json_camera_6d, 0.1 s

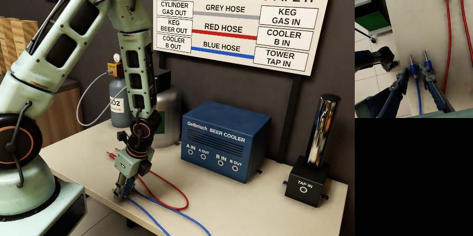R -168 230 875, -32 77 56, 56 -32 76, 30. Base. Camera 1358, 3 -91 -41
{"arm": {"position": [-0.168, 0.230, 0.875], "rotation": [-0.765, -0.554, 0.330, 0.562, -0.321, 0.763], "gripper": 0.030}, "base": [0.000, 0.000, 0.000]}

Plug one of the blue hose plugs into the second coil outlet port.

{"arm": {"position": [-0.168, 0.230, 0.875], "rotation": [-0.769, -0.551, 0.323, 0.554, -0.323, 0.767], "gripper": 0.000}, "base": [0.000, 0.000, 0.000]}
